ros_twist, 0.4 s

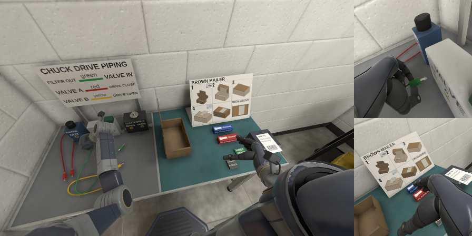R 312 -289 213, 64 47 -61, 60 -80 1, 96, tips 15 -12 123, 21 106 124, 4 106 125, -13 107 122, -28 104 102. L 579 370 38, 29 11 -95, 3 -99 -10, 3, tips 19 -34 106, 18 -58 108, 6 -45 62, -10 -43 56, -22 -42 51. Base. Camera 109 -15 675, 65 -14 -74, -20 -98 0

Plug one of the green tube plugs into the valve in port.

right_twist: {linear: {x: 0.001, y: 0.000, z: 0.000}, angular: {x: 0.00, y: 0.00, z: 0.00}}
right_gripper: {position: 0.096}
right_thumb: {thumb_x: 0.000, thumb_y: 0.000, thumb_z: 0.000}
right_index: {index_x: 0.000, index_y: 0.000, index_z: 0.000}
right_middle: {middle_x: 0.000, middle_y: 0.000, middle_z: 0.000}
right_ring: {ring_x: 0.000, ring_y: 0.000, ring_z: 0.000}
right_little: {little_x: 0.000, little_y: 0.000, little_z: 0.000}
left_twist: {linear: {x: 0.054, y: 0.000, z: 0.000}, angular: {x: -0.01, y: 0.03, z: 0.05}}
left_gripper: {position: 0.000}
left_thumb: {thumb_x: 0.000, thumb_y: 0.000, thumb_z: 0.000}
left_index: {index_x: 0.000, index_y: 0.000, index_z: 0.000}
left_middle: {middle_x: 0.000, middle_y: 0.000, middle_z: 0.000}
left_ring: {ring_x: 0.000, ring_y: 0.000, ring_z: 0.000}
left_little: {little_x: 0.000, little_y: 0.000, little_z: 0.000}
cmd_vel: {linear: {x: 0.000, y: 0.000}, angular: {z: 0.000}}
